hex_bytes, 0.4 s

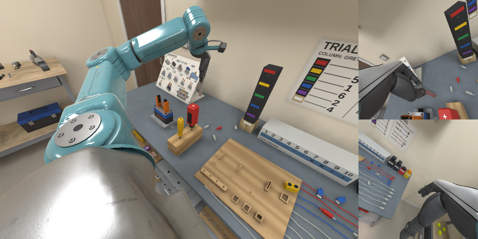R 501 179 -319, 0 100 0, 87 0 49, 96, tips 15 -12 123, 21 106 124, 4 106 125. L 98 244 562, 0 100 0, -35 0 -94, 0, tips 15 -36 124, 16 -57 125, 6 -45 62. Base. Head 61 40. Camera 584, 0 65 76, 100 0 0

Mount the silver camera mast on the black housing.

80080080080080080000080080080080080080080080080048166C863802813436FFF800800800800800800800800800800800800800800
